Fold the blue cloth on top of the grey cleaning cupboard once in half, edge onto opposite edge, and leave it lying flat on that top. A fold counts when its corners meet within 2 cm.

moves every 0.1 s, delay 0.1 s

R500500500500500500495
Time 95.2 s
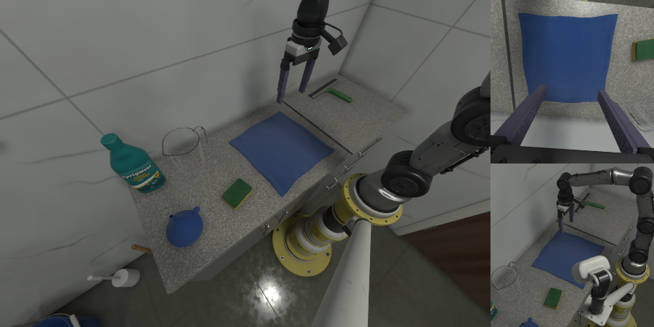C556 R536579365500600500419500442080e589503318

R502505509
R504512522502499501493
R505518532503499502500
R506522538503499502493
R507524541503499502500
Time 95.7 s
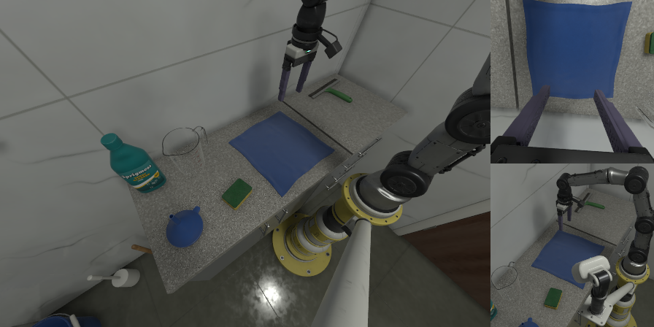C556 R537585376498600503419500441062e588504322

R507526541503499502493
R507527540504499503500
R507529538504499503494
R506530537503499502500
R506532535503499501496
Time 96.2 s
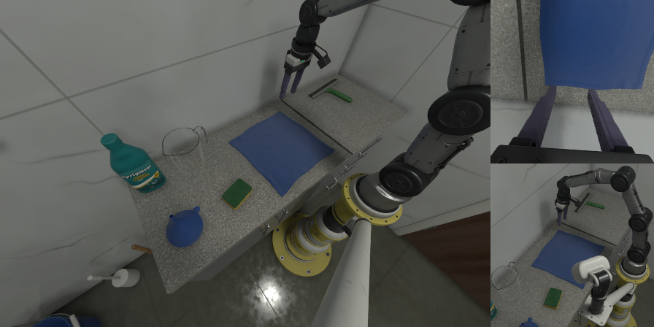C556 R541600398493599508420499439048e583509336

R506534533503499502500
R505535532503499502496
R505535529
R504533526502500501500
R504530522502500501500
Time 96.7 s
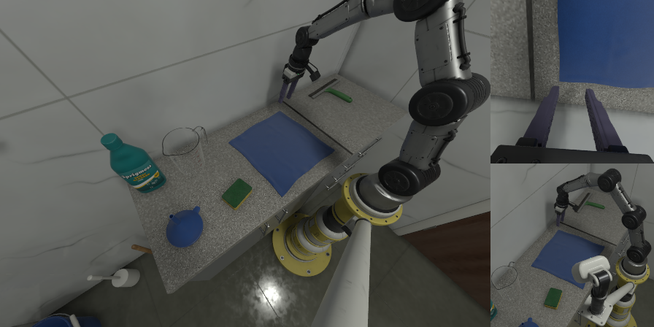C556 R544619415491599511421500438040e579518352

R503525518502499501500
R502516511
R501506505501500500497
R500501501501500500497
hold
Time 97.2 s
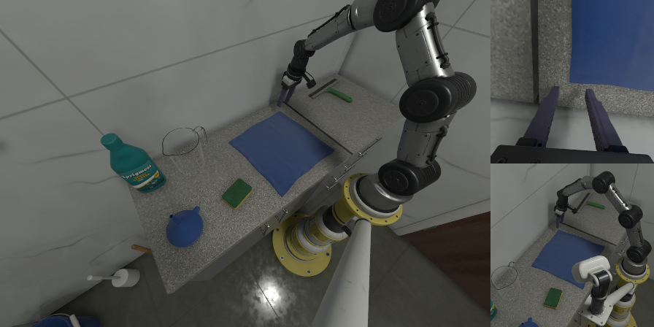C556 R545628422489599513422500438040e578525360

hold
R500500500500501500497
R500500500500501500497
hold
hold
R500512499
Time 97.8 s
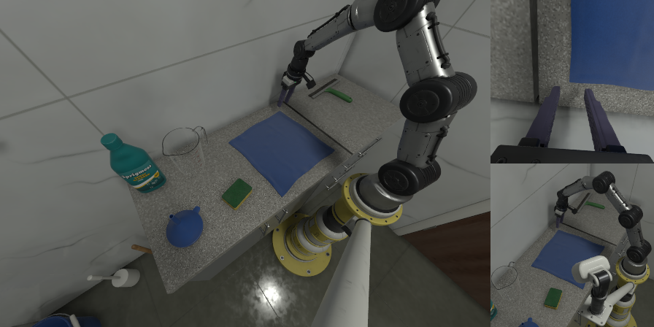C556 R545628422489598514422500438037e577525360

R499524499
R499527499
R499523500
R499518500
R499512500
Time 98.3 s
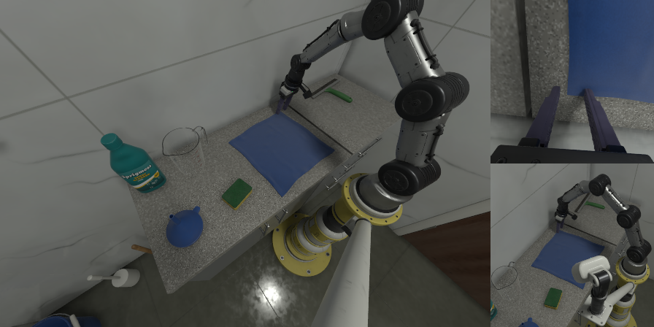C556 R545640422490598514421500438037e575530363

R499506500
hold
R500504499
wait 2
R499503498
R497502497500500500492
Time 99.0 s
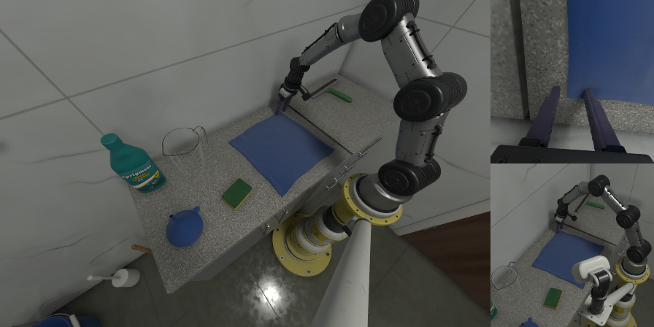C556 R544641422489598514422500438037e575531364

R496502496
R497503496500500499492
R497503495
R497502496499500500490
R497503496499499500490
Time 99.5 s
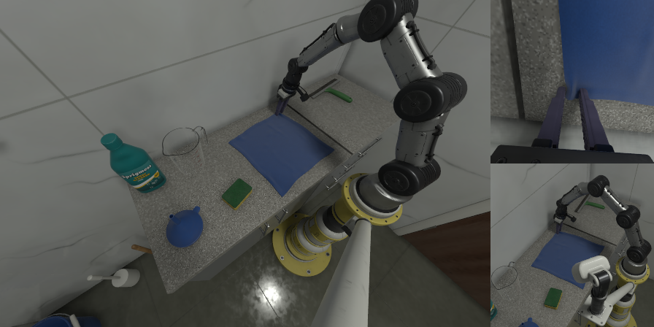C556 R542641420489598514421500438014e574531364

R498503497500500500495
R498502497500500500495
hold
hold
R499499498
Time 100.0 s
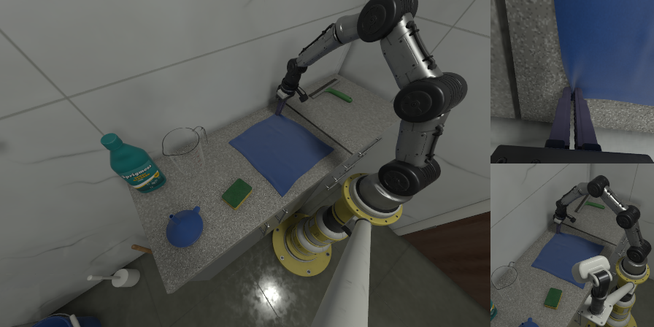C556 R541641420489598514422500438005e573531363

R494492493
R487484488
R480475483
R475469478
R471467475
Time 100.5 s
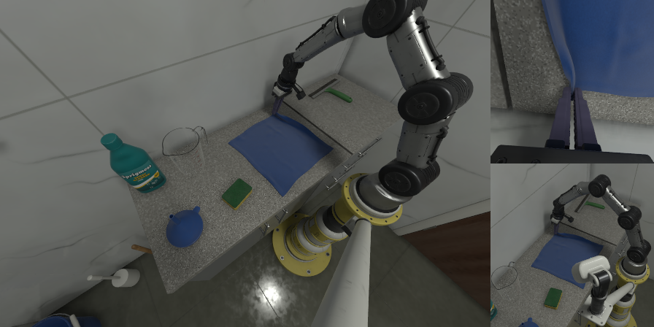C556 R534633413489598514422500438005e572527358

R469469474
R468472473
R467473472
R467476472
R467479473
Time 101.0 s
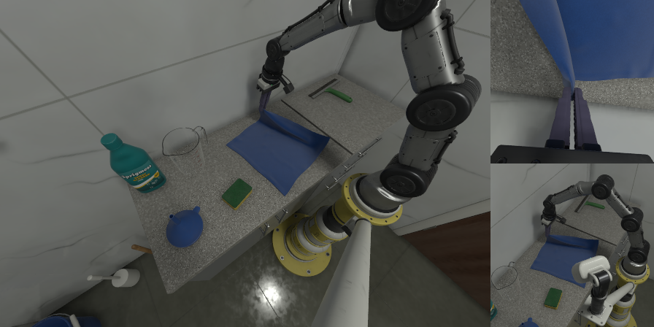C556 R517617398489598514422500438005e568519345

R471484475
R476488479
R486494488
R495499496
hold
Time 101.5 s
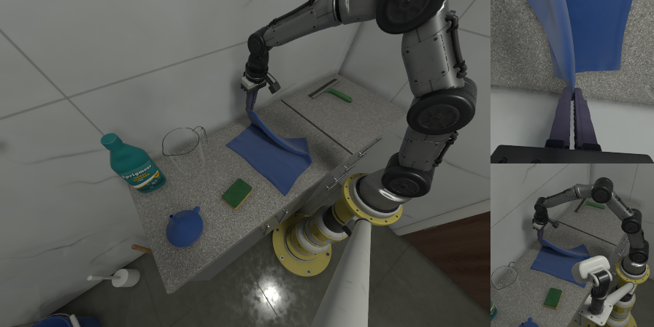C556 R505610388489598514422500438005e563518338

R500500500
hold
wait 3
R488504491501497498500
R475509482503495496500
R471517478504495495500
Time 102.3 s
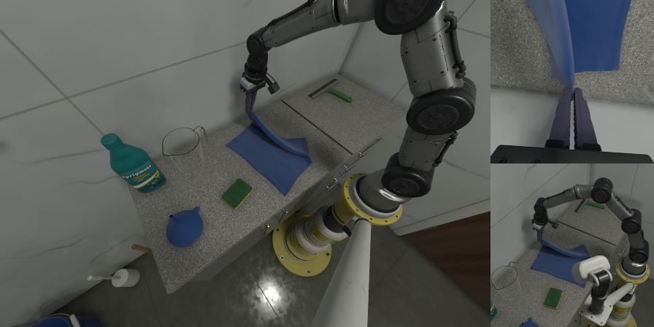C556 R503611386490598514423501436005e562518338

R473524478504496496500
R478532480504498496500
R483535484504500497500
R488534488502500498500
R492530492501500499500
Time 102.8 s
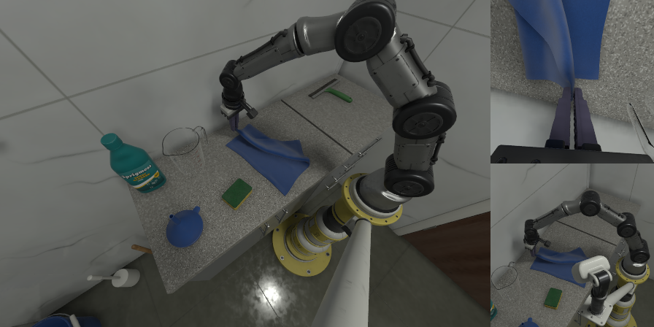C556 R489625376497598521427512433005e548527334

R494524495
R496518497
R498511498
R499506499500500500522
hold
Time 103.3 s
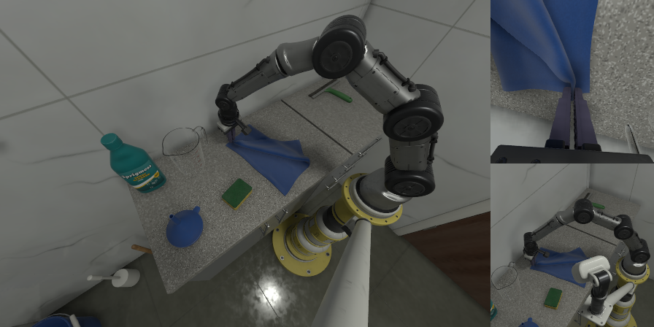C556 R486637373498598522427513433005e542533334

hold
hold
hold
hold
R500485498499500501511
R503470496498499501512
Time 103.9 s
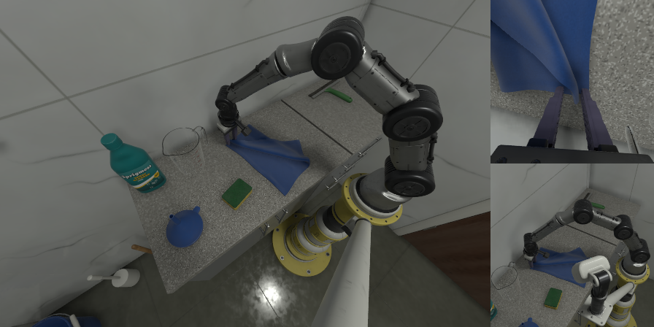C556 R486637373498598522427514433027e541534334

R515464497497494500500
R530468498495490499500
R541477500495489498500
R548488501495489497500
R551497502495490498500
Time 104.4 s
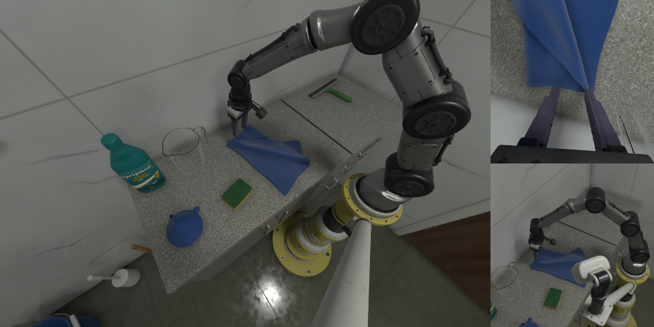C556 R498621371496599515436509424039e555521332

R552502504496491498500
R552505504496491498500
R551507503497492498500
R551509502497492498500
R551510502497492498500
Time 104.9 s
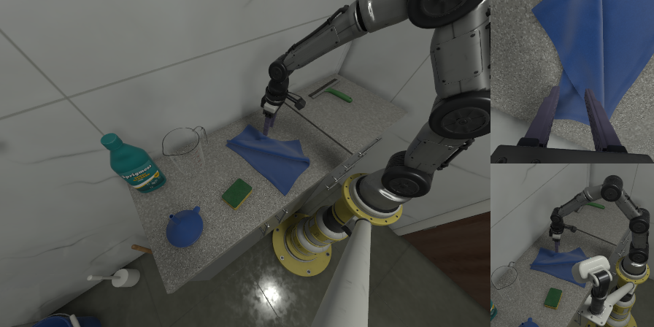C556 R526622373497600507451504413039e572514333

R547511502497493498500
R543512502497493498500
R537511501498494498500
R529509500498495498500
R516504500
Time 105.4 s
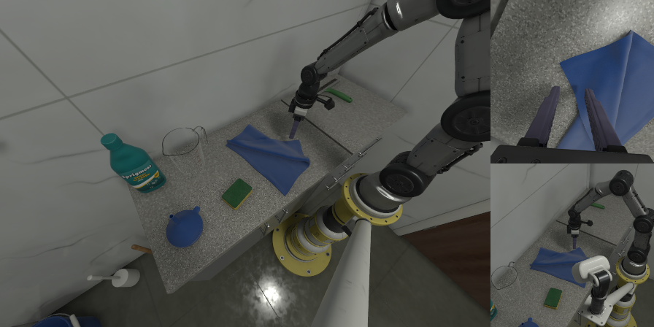C556 R551629374499600501463501407039e582512334

R505501500
hold
R500500500
R501502501
R503511502500499500500
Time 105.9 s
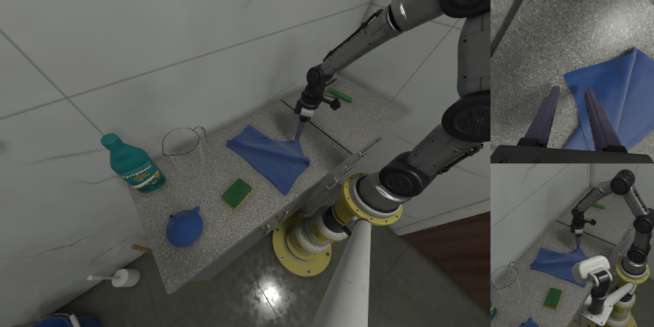C556 R555630374500600500465500406039e583512335

R505520504500498500500
R505523503
R503521502500499500500
R501516501
R500511500
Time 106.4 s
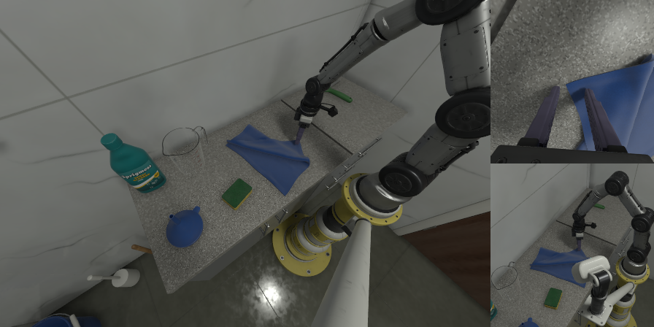C556 R557639375500600500467500406039e580516341

R499506498
R499502496500500500491
R499502495
R499502494500500500483
R498502495
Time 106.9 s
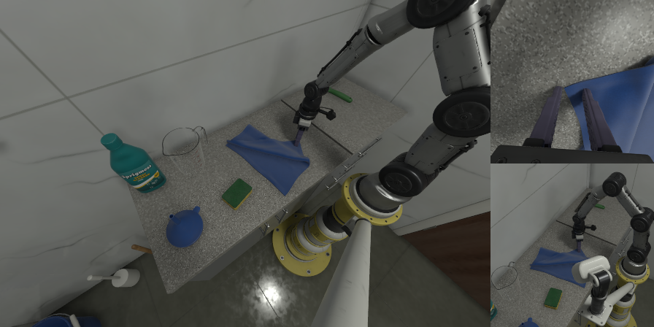C556 R557642374500600499467499405030e579517342

R499502495501500500490
R499502495500500500490
R500503496500500499494
R500502496500500499494
hold
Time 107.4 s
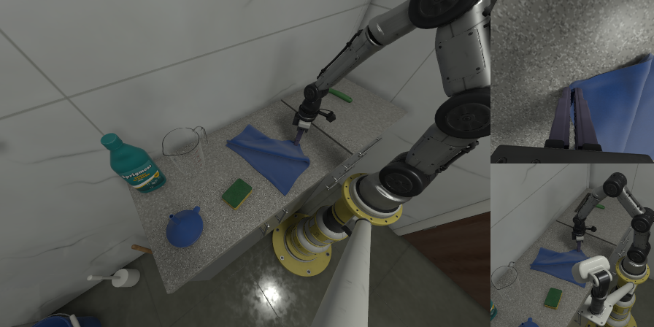C556 R556641373500600500468500405004e579517341

R500502498
R500499497
R498491492
R495481487
R492469482
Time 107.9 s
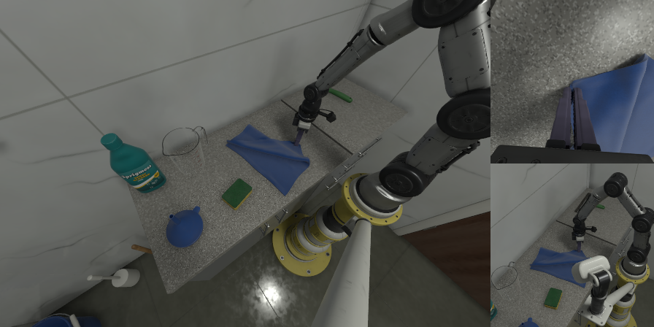C556 R556640370500600500468500405004e579516339

R489462476
R487461471
R486462469
R486464468
R486467468
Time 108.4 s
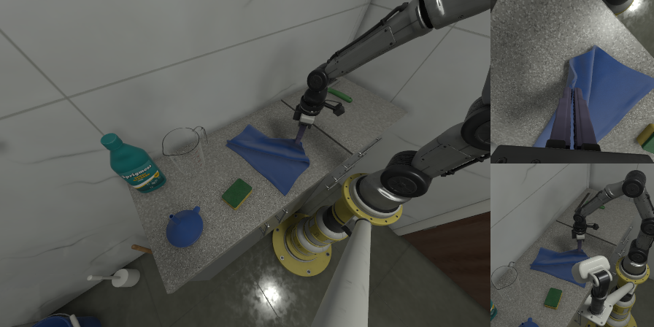C556 R550620357500600501468501405004e587507321

R487474470
R489481474
R493490484
hold
hold
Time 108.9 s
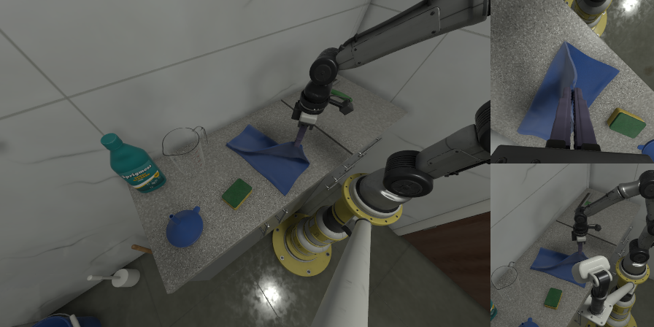C556 R544608343500600501467501405004e594503311

R500500500
hold
hold
hold
hold
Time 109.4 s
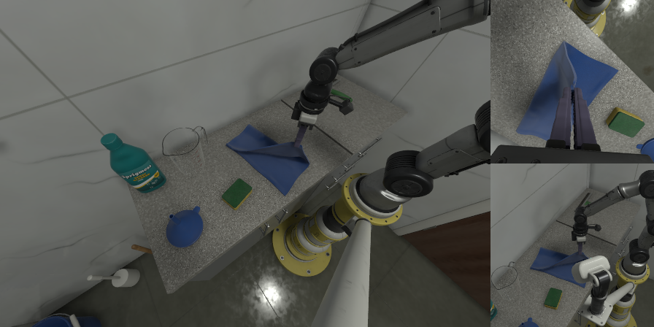C556 R543608343500600500467500405004e594503311

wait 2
R490499489504500499500
R481500477508500498500
R479506470510500497500
R482514469510500496500
R488523471510500496500
